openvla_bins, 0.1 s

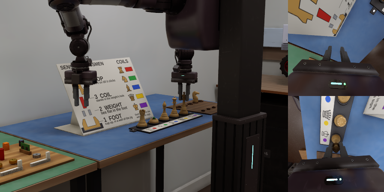R 183 9 1914, 0 98 18, -91 -8 41, 22. L -232 26 1549, 0 98 18, 96 5 -29, 28. Base. Camera 429, 0 -98 -18

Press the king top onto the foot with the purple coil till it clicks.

128 129 128 128 128 128 0 128 128 128 128 128 128 65 128 128 128
